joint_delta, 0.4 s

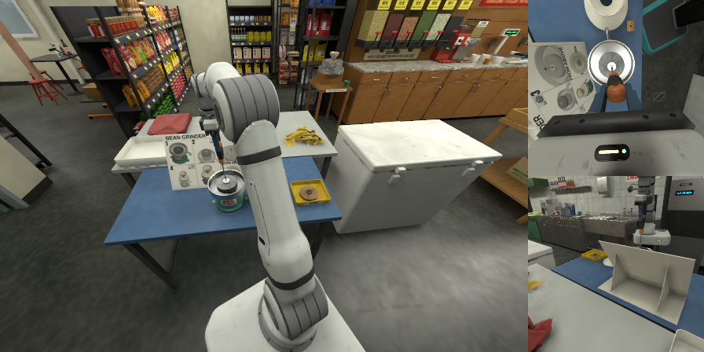R joints 2 28 78 0 80 -70, 624 -23 1145, -10 0 -100, -92 38 9, 31. Torso joints 521. Camera -3 110 1558, 64 -35 -68, -48 -88 0

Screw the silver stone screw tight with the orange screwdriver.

R484480530460467069492
